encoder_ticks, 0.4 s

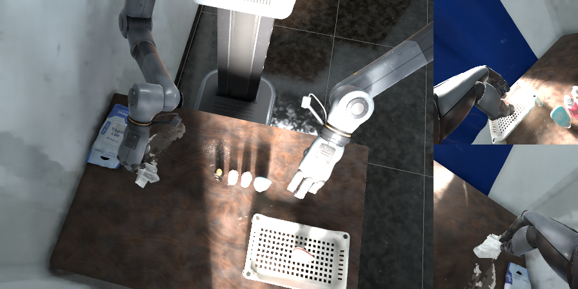R joints 9 23 -28 113 -8 -80 47, 561 -185 128, 9 -5 -99, 97 -20 10, 0, tips 14 39 124, 24 50 125, 6 49 125, -13 48 121. L joints 38 99 -61 134 22 -32 76, 542 243 250, 26 -6 -96, -93 25 -26, 30, tips 17 -23 123, 26 -70 124, 6 -70 125, -13 -40 66. Torso joints 704. Camera 762 92 1019, -33 -8 -94, -23 97 0
2149,2305,1726,3328,1962,1142,2585,0,14,39,124,24,50,125,6,49,125,-13,48,121,2480,3170,1350,3570,2301,1684,2913,30,17,-23,123,26,-70,124,6,-70,125,-13,-40,66,704

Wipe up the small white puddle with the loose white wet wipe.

2077,2313,1705,3358,1920,1180,2606,0,17,47,122,24,46,123,6,45,124,-13,48,121,2480,3170,1350,3569,2301,1685,2913,31,16,-24,123,26,-70,124,6,-70,124,-13,-40,66,705
